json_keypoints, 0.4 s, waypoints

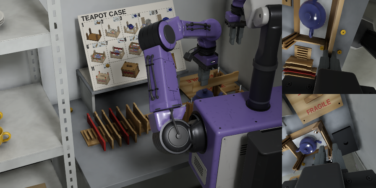R 625 -227 301, 0 0 -100, -9 -100 0, 18. L 464 -22 235, 0 1 -100, -99 -17 0, 6. Base. Camera -890 628 1133, 80 -24 -54, -28 -96 1
{"right": {"points": [625.4, -227.2, 421.2, 627.1, -207.7, 301.3, 623.7, -245.6, 301.1]}, "left": {"points": [464.3, -23.1, 354.7, 451.0, -24.6, 234.8, 476.6, -20.2, 234.7]}, "base": [0.0, 0.0, 0.000]}

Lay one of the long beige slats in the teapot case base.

{"right": {"points": [625.8, -226.3, 421.2, 627.4, -206.9, 301.3, 624.1, -244.7, 301.1]}, "left": {"points": [465.0, -31.3, 315.8, 455.4, -32.9, 195.8, 475.2, -30.1, 195.8]}}
